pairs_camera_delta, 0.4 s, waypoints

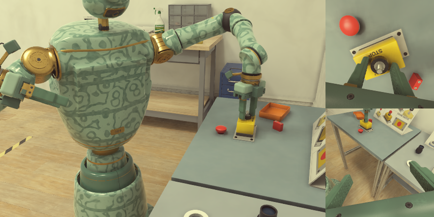R -248 -16 699, 85 32 41, 44 -2 -90, 110. L 303 20 1054, 1 93 37, 83 -22 51, 42. Base. Camera 1345, -2 -93 -38

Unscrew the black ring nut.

R: position x=+0 y=+0 z=+0 | L: position x=+0 y=+0 z=+0 rotation rx=+0.0 ry=-0.2 rz=+0.0 grip=-23
